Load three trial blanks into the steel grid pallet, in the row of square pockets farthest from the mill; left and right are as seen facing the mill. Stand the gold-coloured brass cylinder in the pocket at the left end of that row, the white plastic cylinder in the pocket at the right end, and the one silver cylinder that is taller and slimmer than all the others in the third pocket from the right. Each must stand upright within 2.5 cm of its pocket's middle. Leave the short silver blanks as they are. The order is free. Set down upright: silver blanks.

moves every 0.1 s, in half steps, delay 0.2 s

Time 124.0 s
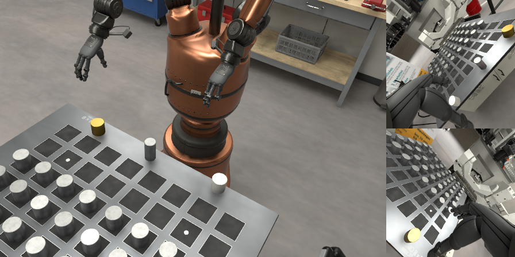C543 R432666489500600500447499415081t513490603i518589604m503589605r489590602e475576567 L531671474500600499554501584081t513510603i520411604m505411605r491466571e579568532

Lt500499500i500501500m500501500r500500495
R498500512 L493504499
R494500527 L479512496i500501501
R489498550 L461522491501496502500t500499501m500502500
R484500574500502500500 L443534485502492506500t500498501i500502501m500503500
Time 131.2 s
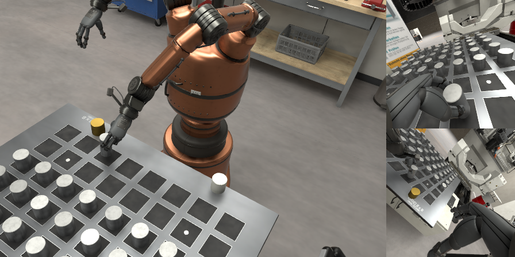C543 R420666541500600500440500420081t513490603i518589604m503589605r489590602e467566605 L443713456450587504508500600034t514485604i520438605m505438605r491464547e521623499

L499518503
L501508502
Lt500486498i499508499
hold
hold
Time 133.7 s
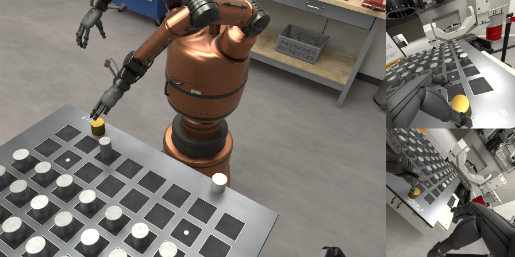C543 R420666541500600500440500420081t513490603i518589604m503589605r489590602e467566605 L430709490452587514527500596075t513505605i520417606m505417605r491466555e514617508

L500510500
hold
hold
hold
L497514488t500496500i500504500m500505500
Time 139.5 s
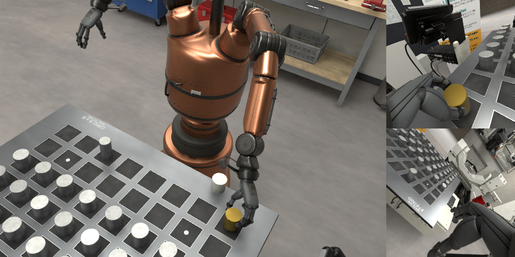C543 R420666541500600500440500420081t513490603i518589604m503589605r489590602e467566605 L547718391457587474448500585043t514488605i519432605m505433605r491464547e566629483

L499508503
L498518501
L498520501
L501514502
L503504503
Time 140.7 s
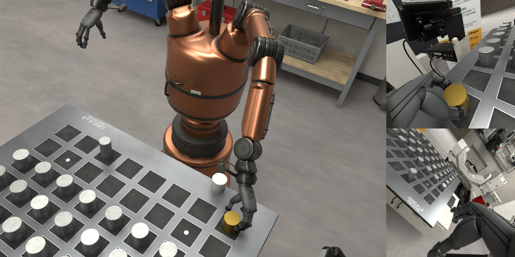C543 R420666541500600500440500420081t513490603i518589604m503589605r489590602e467566605 L547723391457587474448500585044t514489605i520431605m505432605r491464547e567634482

L500482500t500511499i500490500m500490500r500501502
L499464503t499516499i500485500m500483500r500501504
L497444512498502501500t499512500i500490500m500488500r500502505
L497436528497504503500m500494500r500501505
L492456558499506507500t500501500i500501500r500501504
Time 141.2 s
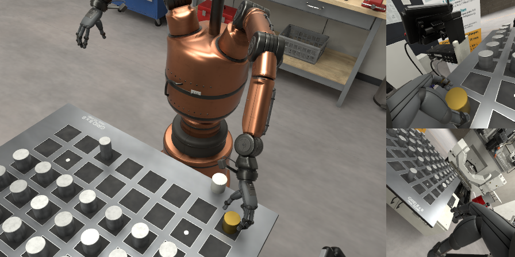C543 R420666541500600500440500420081t513490603i518589604m503589605r489590602e467566605 L547716392457586474449500586074t513504604i520416606m505417606r491466550e567627483

L485480585498510510500t500499500m500501500r500500503
L479492596494512511500r500500502
L478498599493512514500
L479502596495512513500
L480504589496512511500
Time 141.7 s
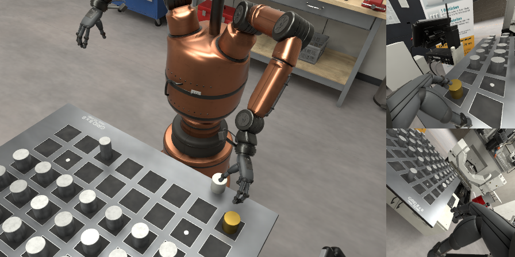C543 R420666541500600500440500420081t513490603i518589604m503589605r489590602e467566605 L542710414447581474456500590074t513504604i520417606m505417605r491466555e589617489

L484510573497508508500
L490514552498504505500
L495516528
L498516510
L499512503
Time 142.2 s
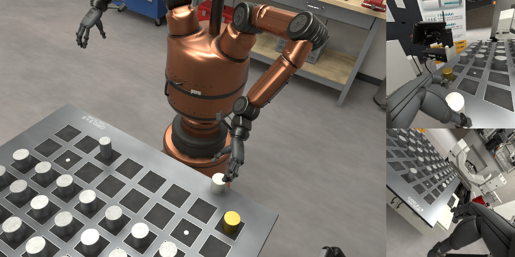C543 R420666541500600500440500420081t513490603i518589604m503589605r489590602e467566605 L538712431441577475462500592074t513504604i520417606m505417605r491466555e597619491

hold
hold
hold
L504504489t500497501m500501500
L509510481t500492501i500503500m500503500r500500499
L509526481t500495500i500504500m500505500r500500501
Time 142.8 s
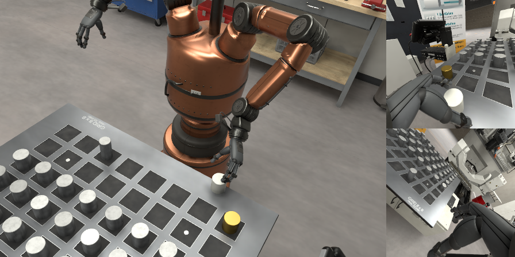C543 R420666541500600500440500420081t513490603i518589604m503589605r489590602e467566605 L538714431441577475462500592074t513504604i520417606m505417605r491466555e597620490

L505538487t500491500i500510500m500510500
L502536495t500501500i500501500m500502500r500500501e508540494
L502526499t500495500i500503500m500504500r500500498e507530497
L502514499t500498500i500503500m500504500r500500499
Lt500499500i500503500
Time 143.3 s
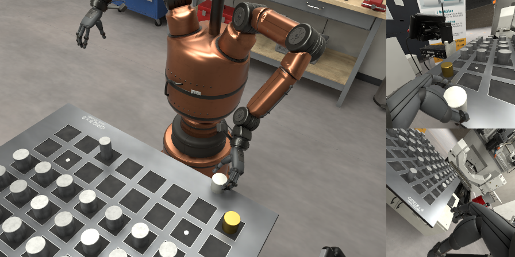C543 R420666541500600500440500420081t513490603i518589604m503589605r489590602e467566605 L540722428441577476462500592060t513497605i520424606m505424605r491466556e598629489

Lt500499500i500504500r500500501
Lt500501500i500499500m500501500
Lt500495500i500501500m500502500r500500499
Lt500490499i500503500m500505499r500500497
Lt500488499i500505500m500506499
Lt500489499i500507500m500507499
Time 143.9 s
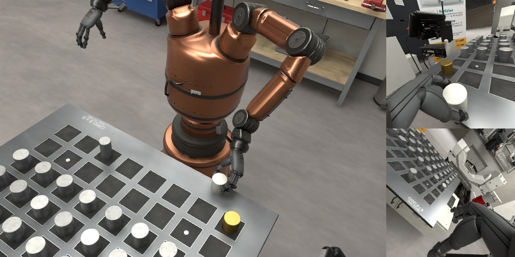C543 R420666541500600500440500420081t513490603i518589604m503589605r489590602e467566605 L540723427441577475462500592053t513493605i520427606m505429605r491466555e598629489

Lt500489499i500507500m500509499r500500498
Li500507499m500510498r500500498
Lt501488498r500500498
Lm500508499r500500498
Lr500499498
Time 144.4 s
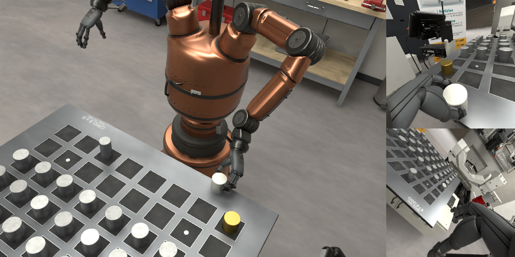C543 R420666541500600500440500420081t513490603i518589604m503589605r489590602e467566605 L540723427441577475462500592045t513489605i520432605m505432605r492466551e598629489

hold
L501496502
L500484500r500499498
L498466501
L487444506500502500500
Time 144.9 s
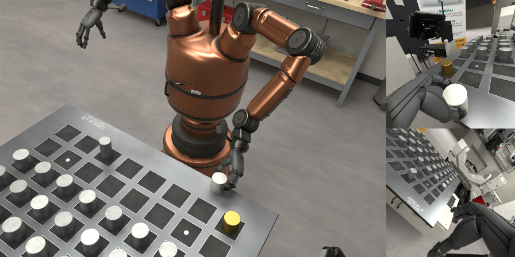C543 R420666541500600500440500420081t513490603i518589604m503589605r489590602e467566605 L540722427441577475462500592045t513489604i520432605m505432605r491465548e598628489

L474426511500504500500
L450422520500506500500
L429430528500508500500
L414444533500508500500
L408456535500510500500
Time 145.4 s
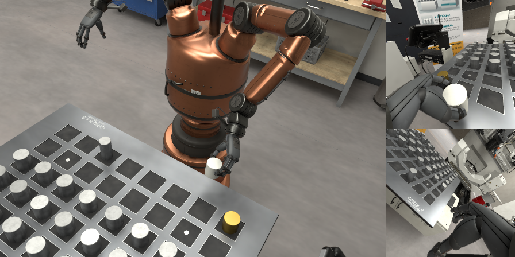C543 R420666541500600500440500420081t513490603i518589604m503589605r489590602e467566605 L529704432440577478466500594045t513489604i520432605m505432605r491465547e592612491

L403466538500512500500e450482495
L401474539500512500500
L400480541501514502500
L402484540500514500500
L399488539500514500500
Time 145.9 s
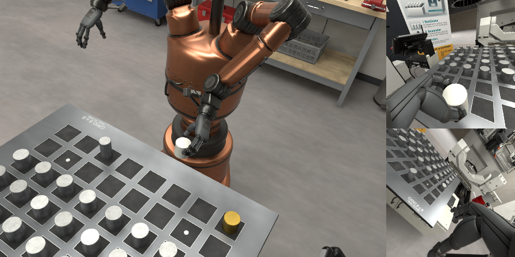C543 R420666541500600500440500420081t513490603i518589604m503589605r489590602e467566605 L503695442438577485476500597045t513489604i520432605m505432605r491465547e577607490

L399490539500514500500
L399492539500514500500e439512496
L399496539500514500500
L399498539500514500500
L397498540498516501500
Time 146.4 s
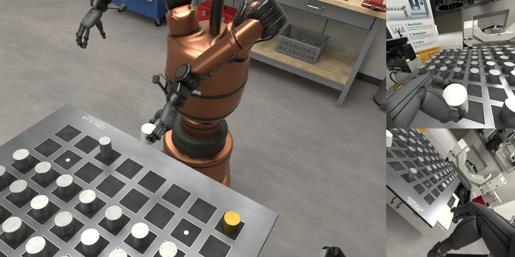C543 R420666541500600500440500420081t513490603i518589604m503589605r489590602e467566605 L475693453436577493489500599045t513489604i520432605m505432605r491465547e559609489

L400500541498516501500
L400502541501514502500
L399506539501514502500t502487499i499505500m500508498r500499500e431530512
L399508539500514500500e430536515
L401510538500514500500
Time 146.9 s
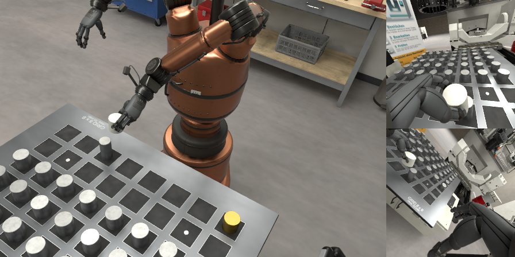C543 R420666541500600500440500420081t513490603i518589604m503589605r489590602e467566605 L446694464436576502503500600045t513489604i520432605m505432605r491464547e539615492

L400514541500514500500
L402520540498512501500
L403526538498510501500
L407536536500510500500
L413546536500510500500
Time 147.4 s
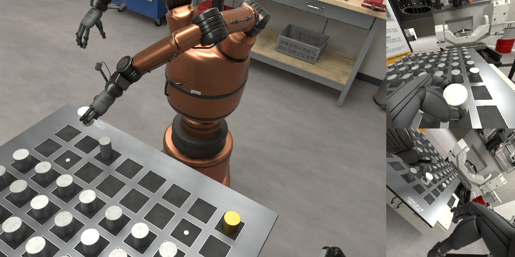C543 R420666541500600500440500420081t513490603i518589604m503589605r489590602e467566605 L419700475437577510515500599045t514489605i520432605m505432605r491464547e518626500

L428558529499508503500
L446566521499506503500
L470560511500504500500
L486544504
L497524499t500487498
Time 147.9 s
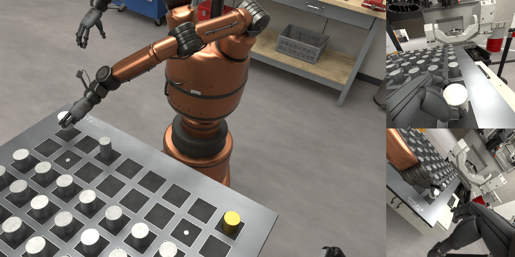C543 R420666541500600500440500420081t513490603i518589604m503589605r489590602e467566605 L401715482438577515522500597045t514489605i520432605m505432605r491464547e504646513

hold
L502498499
hold
L500500500
L501512502
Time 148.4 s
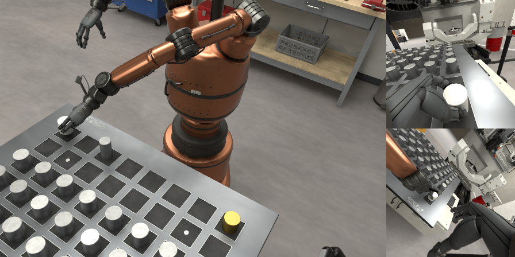C543 R420666541500600500440500420081t513490603i518589604m503589605r489590602e467566605 L401719482438577515522500597045t514489605i520432605m505432605r491464547e503649514

L504524505
L504524505
L503518501
L500510500
Lt499487499
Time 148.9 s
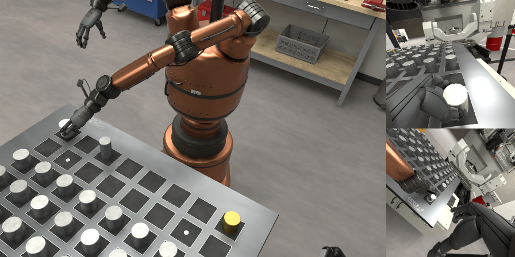C543 R420666541500600500440500420081t513490603i518589604m503589605r489590602e467566605 L401724483437577515522500597045t514489605i520432605m505433605r491464547e503653516

hold
L500502500500500500500
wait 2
Lt499489499i500503500m500505499
L500500500t500496500i500501500m500502500
L500498500t500501500i500499500m500499500
L500494500t500503500i500497500m500497500
L501482502t500505500i500495500m500495500
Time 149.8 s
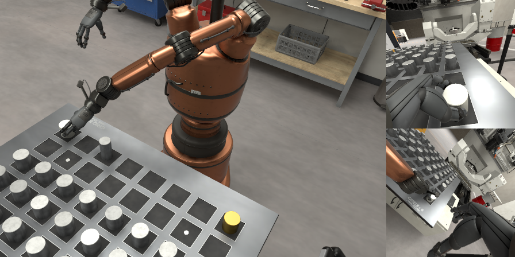C543 R420666541500600500440500420081t513490603i518589604m503589605r489590602e467566605 L401724483437577514522500597046t513491605i520432606m506432605r491464547e502653516

L503464501t500515499i500486500m500485500r500501504
L503442503t500512499m500487500
L505424507500502500500t500508500r500501504e517436475
L512412517500504500500r500501504e527422471
L521412528500504500500r500501504
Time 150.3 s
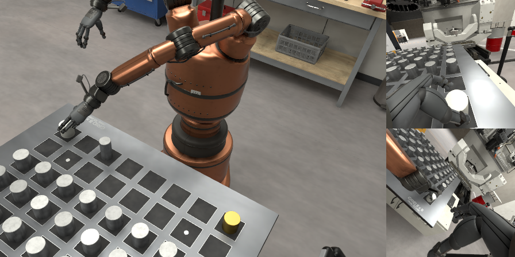C543 R420666541500600500440500420081t513490603i518589604m503589605r489590602e467566605 L401714483437577514522500597072t513503604i520418606m506419605r492465550e505642512

L533432551500504500500
L543456569502506499500r500501502
L546478571
L545494568499504498500
L534500553t499500500
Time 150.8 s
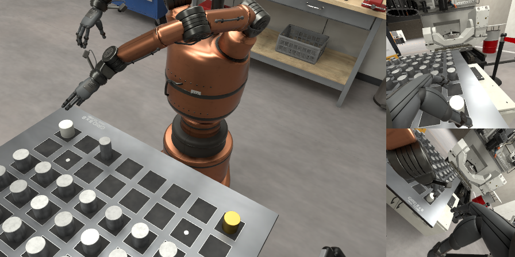C543 R420666541500600500440500420081t513490603i518589604m503589605r489590602e467566605 L410696496438576517526500596074t513504605i520417606m506417605r492466555e513623507

L521500534e508494494
L510500518
hold
L501500502
hold
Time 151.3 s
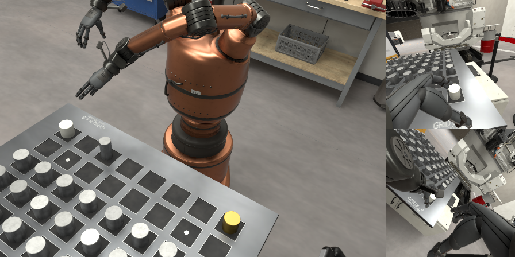C543 R420666541500600500440500420081t513490603i518589604m503589605r489590602e467566605 L416696506438577517528500596074t512504605i520417606m506417605r492466555e514620506

hold
hold
hold
hold
hold
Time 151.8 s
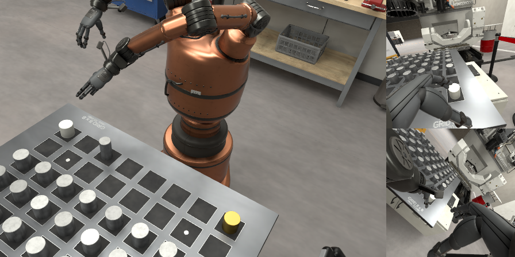C543 R420666541500600500440500420081t513490603i518589604m503589605r489590602e467566605 L416696506438577518528500596074t512504605i520417606m506417605r492466555e514620506

hold
hold
hold
hold
hold
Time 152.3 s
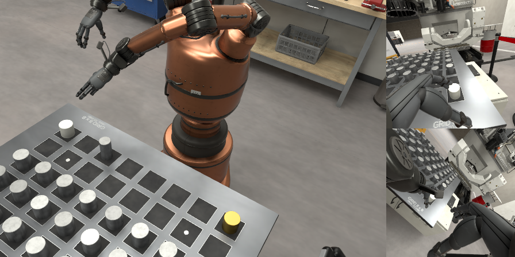C543 R420666541500600500440500420081t513490603i518589604m503589605r489590602e467566605 L416696506438577518528500596074t512504605i520417606m506417605r492466555e514620506

done
